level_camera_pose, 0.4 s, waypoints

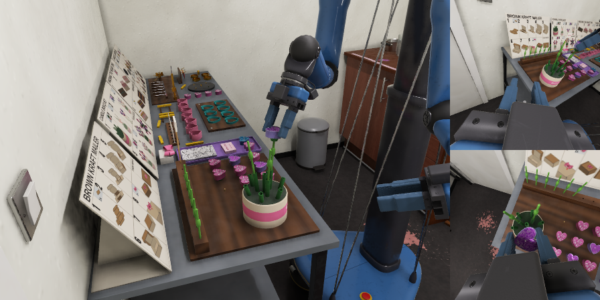R 109 394 815, -39 84 -37, -69 0 72, 42. L 277 403 518, -88 34 33, 35 0 94, 30. Base. Camera 660, -3 48 88, 100 6 0
R527599454461584463431500572042 L569601379412534533535500594030 B500500500

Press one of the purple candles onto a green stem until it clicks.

R527599454461584463431500572057
